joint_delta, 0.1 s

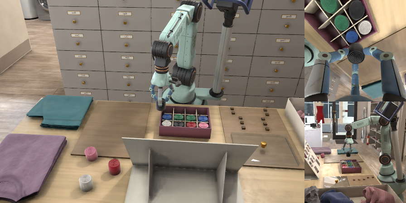R joints 19 -13 111 4 70 42, 333 -101 142, 0 -1 -100, 48 -88 1, 41, tips 0 -27 147, 26 15 146, -25 15 146. Torso joints 81. Base. Camera 1454 -8 822, -85 -10 -52, -12 99 -1

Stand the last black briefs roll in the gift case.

R426455544490499560485t500508497i489493496m511494496
